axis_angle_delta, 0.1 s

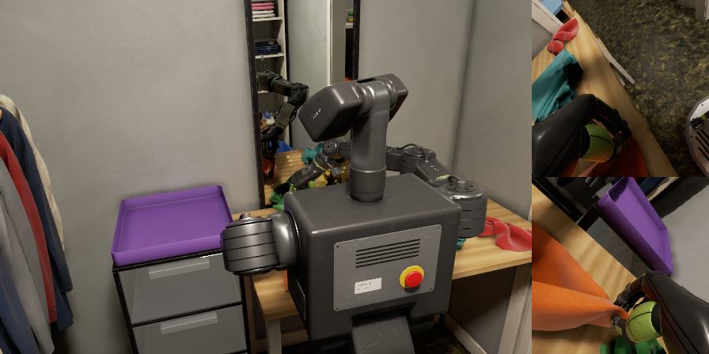R 636 -65 928, 21 -2 -98, 11 99 0, 6, tips 16 40 122, 20 61 125, 4 60 125, -13 56 122, -27 58 109. L 294 -148 831, 0 17 -98, 0 98 17, 0, tips 10 -44 122, 24 -50 124, 4 -59 126, -13 -50 122, -28 -52 109. Base. Camera -597 308 1580, 90 -18 -40, -22 -97 -6

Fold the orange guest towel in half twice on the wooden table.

right position: 0.0 0.0 0.0; gripper: 0.0; thumb: 0.0 0.6 -0.2; index: 0.0 -0.7 -0.2; middle: 0.0 -0.4 -0.1; ring: 0.0 0.0 0.0; little: 0.0 0.0 0.0
left position: 0.0 0.0 0.0; rotation: 0.68 -0.65 0.34 0.2; thumb: 0.9 -2.8 -1.5; index: -0.4 1.4 -0.7; middle: 0.1 1.2 -0.5; ring: 0.0 0.0 0.0; little: 0.0 0.0 0.0
base: 0.0 0.0 0.0
